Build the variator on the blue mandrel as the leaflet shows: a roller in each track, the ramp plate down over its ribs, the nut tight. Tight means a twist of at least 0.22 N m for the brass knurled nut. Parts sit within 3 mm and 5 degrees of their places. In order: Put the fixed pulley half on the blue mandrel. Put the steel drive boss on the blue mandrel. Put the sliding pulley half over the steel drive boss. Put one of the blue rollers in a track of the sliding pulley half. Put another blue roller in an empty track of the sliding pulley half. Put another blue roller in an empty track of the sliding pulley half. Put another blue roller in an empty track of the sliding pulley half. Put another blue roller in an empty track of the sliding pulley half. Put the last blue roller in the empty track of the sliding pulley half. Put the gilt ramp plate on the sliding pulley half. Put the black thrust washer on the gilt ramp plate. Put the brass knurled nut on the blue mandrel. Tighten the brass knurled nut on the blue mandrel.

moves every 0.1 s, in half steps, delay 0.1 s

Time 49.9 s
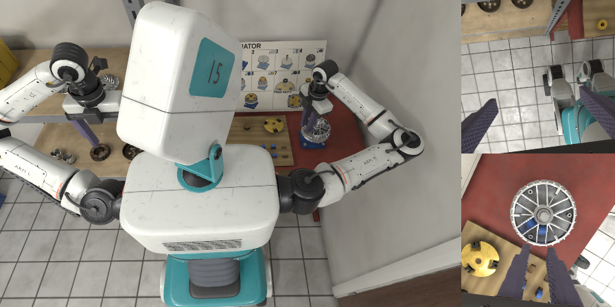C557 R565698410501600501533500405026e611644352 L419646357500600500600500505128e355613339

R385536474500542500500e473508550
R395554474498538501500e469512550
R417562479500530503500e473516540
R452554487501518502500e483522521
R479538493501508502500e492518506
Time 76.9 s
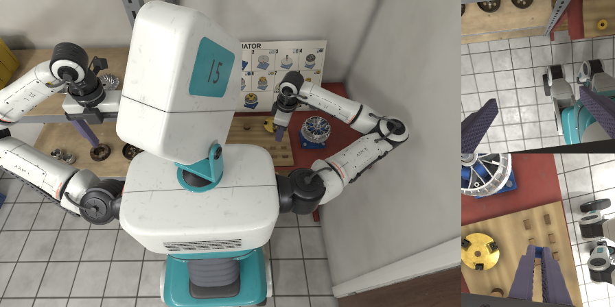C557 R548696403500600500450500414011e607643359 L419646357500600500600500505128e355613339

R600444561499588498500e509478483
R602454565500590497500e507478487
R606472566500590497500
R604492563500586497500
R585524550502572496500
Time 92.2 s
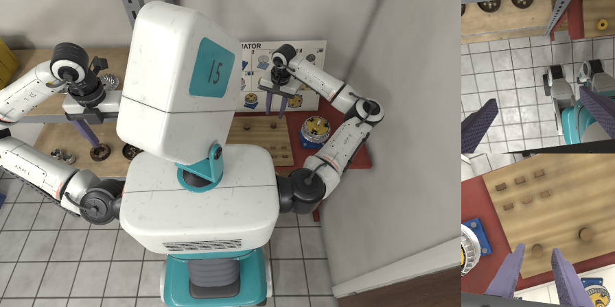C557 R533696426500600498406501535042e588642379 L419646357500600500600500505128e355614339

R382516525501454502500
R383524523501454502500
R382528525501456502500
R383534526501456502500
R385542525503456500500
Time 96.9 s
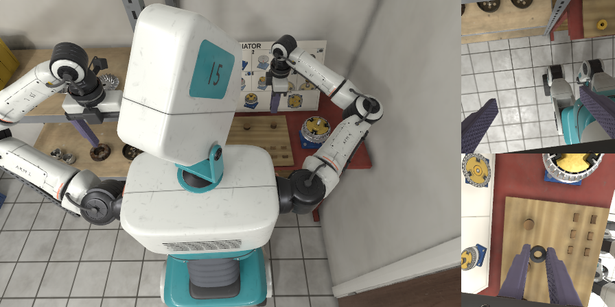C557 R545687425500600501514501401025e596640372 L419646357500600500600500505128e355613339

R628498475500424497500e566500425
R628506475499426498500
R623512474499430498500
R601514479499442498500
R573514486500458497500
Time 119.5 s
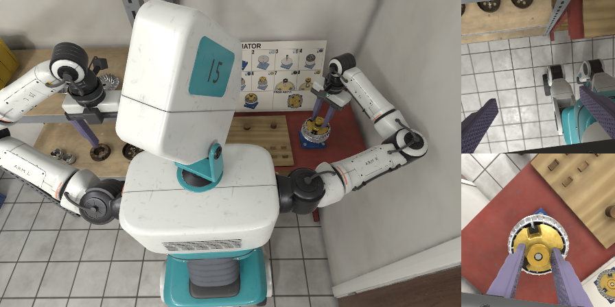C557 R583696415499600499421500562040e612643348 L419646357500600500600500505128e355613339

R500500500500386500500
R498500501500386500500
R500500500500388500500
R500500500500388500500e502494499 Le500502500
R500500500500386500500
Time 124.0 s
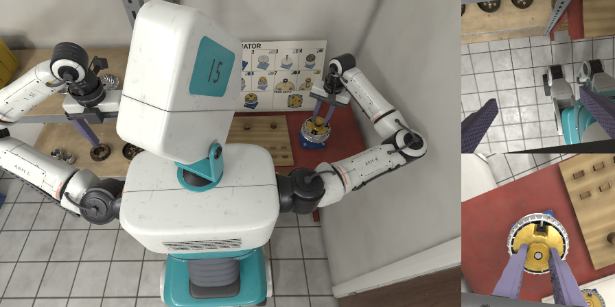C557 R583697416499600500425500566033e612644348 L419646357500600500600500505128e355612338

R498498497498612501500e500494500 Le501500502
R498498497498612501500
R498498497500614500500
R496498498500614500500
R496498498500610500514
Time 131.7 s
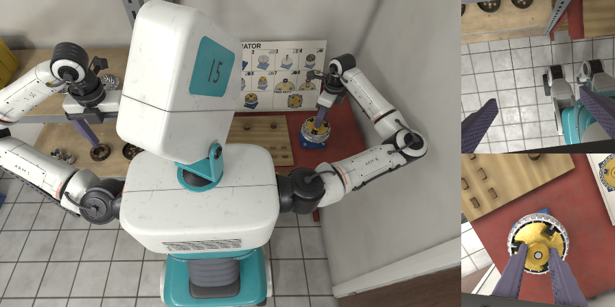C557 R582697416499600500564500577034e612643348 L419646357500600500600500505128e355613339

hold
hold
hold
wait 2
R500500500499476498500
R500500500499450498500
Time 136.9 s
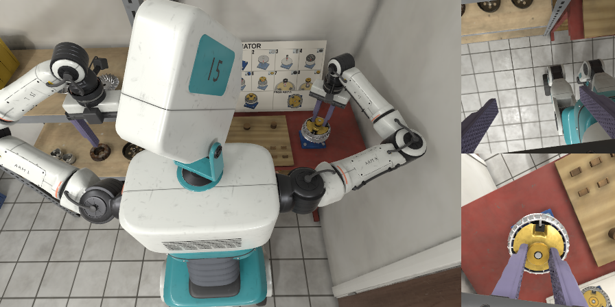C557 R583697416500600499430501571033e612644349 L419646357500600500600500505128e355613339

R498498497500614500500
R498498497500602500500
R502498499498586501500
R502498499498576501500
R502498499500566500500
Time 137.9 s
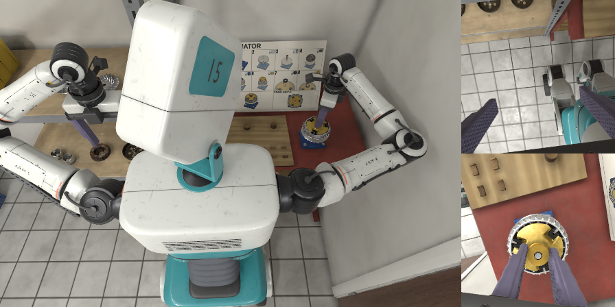C557 R582696416499600501538500593033e612643348 L419646357500600500600500505128e355613339

hold
hold
hold
R500500500500500500500
hold
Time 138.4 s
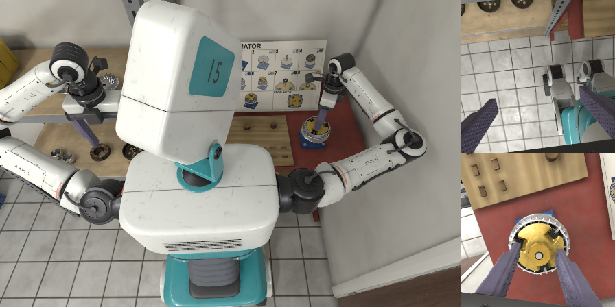C557 R582696416499600500539501592055e612643349 L419646357500600500600500505128e355613339

R500496500
R500486500500496500500
R500470500500492500500
R496444498500486500500
R489422493500480500500
R473418478500472500500e493474511
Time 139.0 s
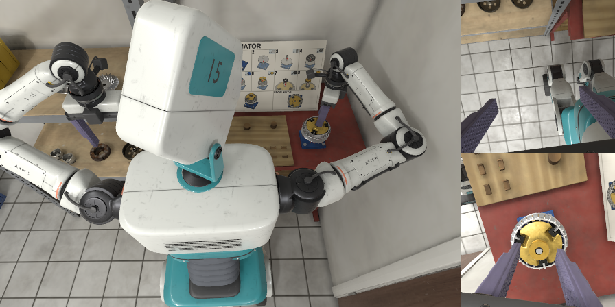C557 R582687415499600500531500595055e611641351 L419646357500600500600500505128e355613339

R457426462500466500500e495474507
R446440454500466500500e497478502
R443456454498468501500e495476504
R454474465498476501500e495480504
R471484480498486501500e497486502
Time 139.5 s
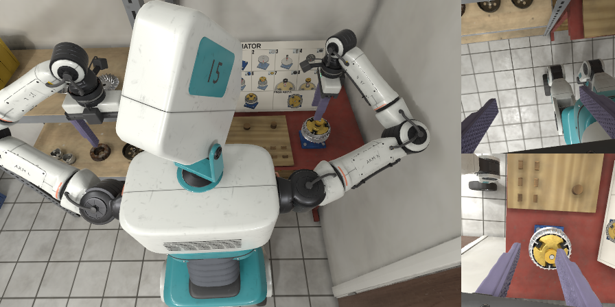C557 R569670405499600500502500600055e610635351 L419646357500600500600500505128e355613339

R487494490e498492501
Re498496501
hold
R500500500500500500500
hold
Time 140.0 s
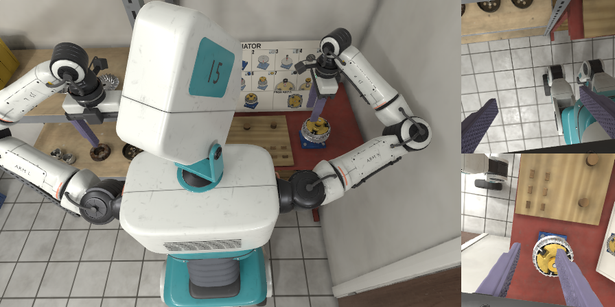C557 R566669403499600499498501600055e610633351 L419646357500600500600500505128e355613339

hold
hold
hold
hold
hold
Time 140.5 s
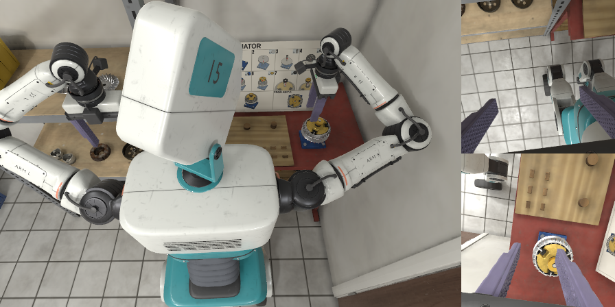C557 R566669403499600500498500600055e610633351 L419646357500600500600500505128e355613339

hold
hold
hold
hold
hold
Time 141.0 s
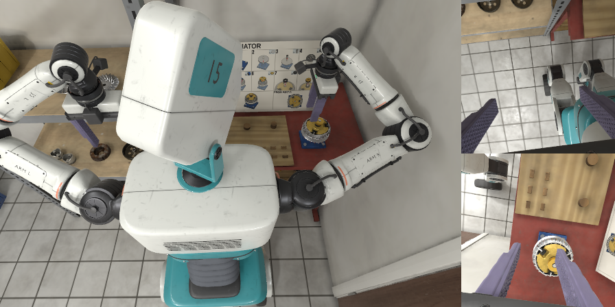C557 R566669403499600500498500600055e610633351 L419646357500600500600500505128e355613339

done
